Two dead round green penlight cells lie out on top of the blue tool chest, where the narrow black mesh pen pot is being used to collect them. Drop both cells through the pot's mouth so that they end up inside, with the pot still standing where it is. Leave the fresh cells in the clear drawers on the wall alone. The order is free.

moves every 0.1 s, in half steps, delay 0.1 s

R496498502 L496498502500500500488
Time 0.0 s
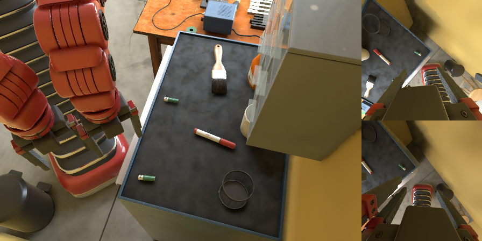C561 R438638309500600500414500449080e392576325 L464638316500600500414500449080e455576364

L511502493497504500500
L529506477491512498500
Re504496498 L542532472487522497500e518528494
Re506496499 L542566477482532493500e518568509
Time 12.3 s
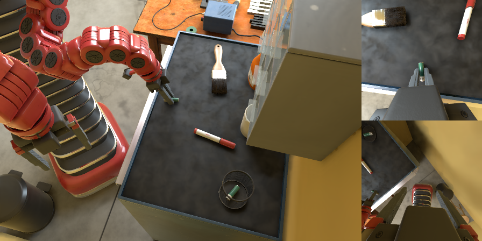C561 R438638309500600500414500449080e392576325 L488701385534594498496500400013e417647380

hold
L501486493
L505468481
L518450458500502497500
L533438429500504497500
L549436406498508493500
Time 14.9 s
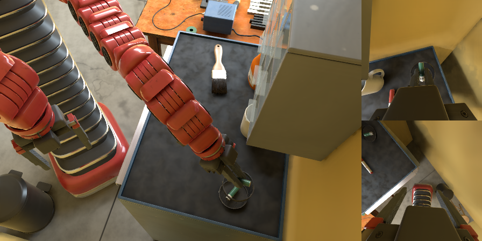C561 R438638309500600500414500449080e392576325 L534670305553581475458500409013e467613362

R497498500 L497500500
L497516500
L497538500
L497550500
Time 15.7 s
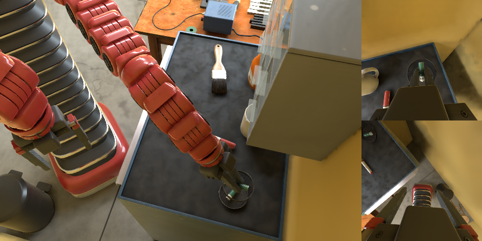C561 R438638309500600500414500449080e392576325 L534679304553581476458500409013e467616360

hold
L495498506
hold
hold
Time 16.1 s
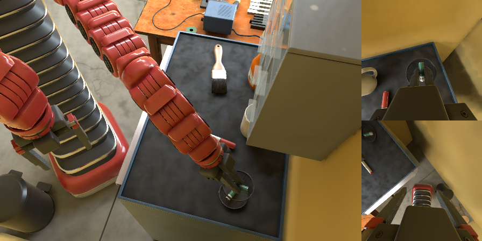C561 R438638309500600500414500449080e392576325 L534680304554581475458500409013e466616360

hold
L496496502500500500515
L496496502500500500511
hold
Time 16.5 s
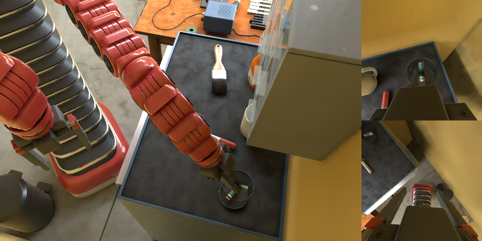C561 R438638309500600500414500449080e392576325 L534680304553581475458500409014e466616360

hold
L492490507
L488474511
L479454519502500501500
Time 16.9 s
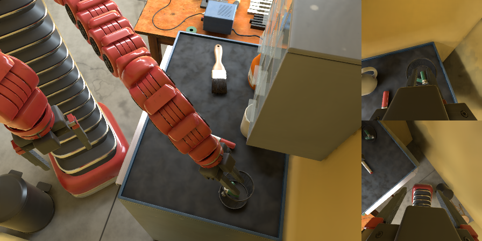C561 R438638309500600500414500449080e392576325 L534680305553581476458500409024e467616360

L470434528502500504500
L459420536506502512500e494472521
L447416544509500520500e503444518
L444414548513500526500e511428512
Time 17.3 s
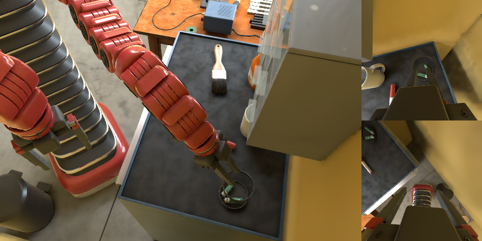C561 R438638309500600500414500449080e392576325 L529670309550583476458500409024e464618364

L445420546513500526500e515426510
L454438538513502523500e515438504
L468462523e514456501
hold
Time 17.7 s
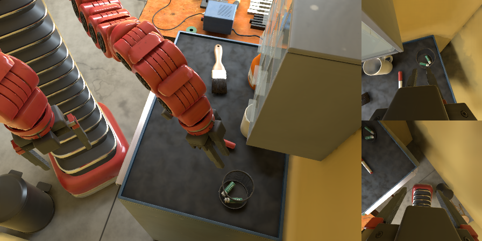C561 R438638309500600500414500449080e392576325 L522659316539590481458499409024e464609367

hold
hold
L496494502
hold
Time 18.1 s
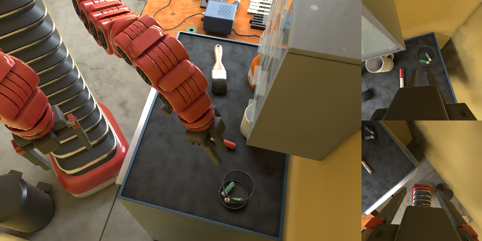C561 R438638309500600500414500449080e392576325 L521658316537591482458500409024e465606367

hold
hold
hold
hold
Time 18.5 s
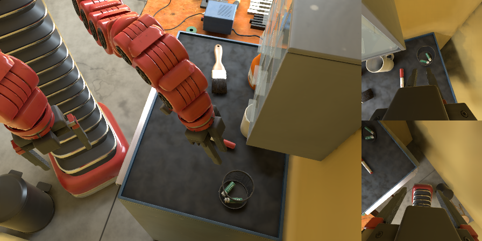C561 R438638309500600500414500449080e392576325 L521658317537591483458500409024e465606367

hold
hold
hold
hold
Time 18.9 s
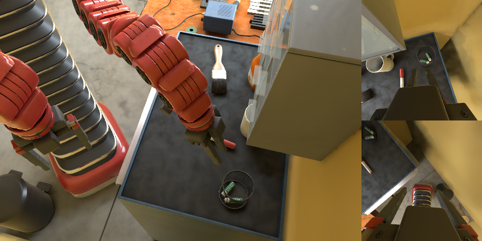C561 R438638309500600500414500449080e392576325 L521658317537591483458500409024e465606367

done
